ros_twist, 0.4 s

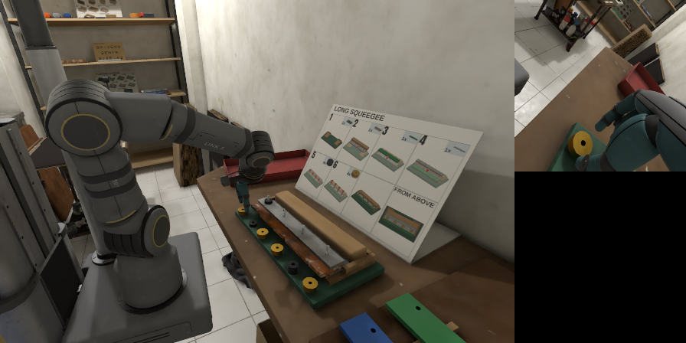R 308 109 903, 0 0 -100, -6 100 0, 22, tips 12 15 105, 12 64 106, 6 36 57. Base. Camera 176 -522 1280, 24 88 -40, 96 -29 -5

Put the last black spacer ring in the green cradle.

twist: {linear: {x: 0.129, y: -0.041, z: 0.040}, angular: {x: 0.02, y: -0.01, z: -0.54}}
gripper: {position: 0.024}
thumb: {thumb_x: 0.000, thumb_y: 0.000, thumb_z: 0.000}
index: {index_x: 0.000, index_y: -0.003, index_z: 0.000}
middle: {middle_x: -0.002, middle_y: -0.002, middle_z: 0.009}
cmd_vel: {linear: {x: 0.000, y: 0.000}, angular: {z: 0.000}}
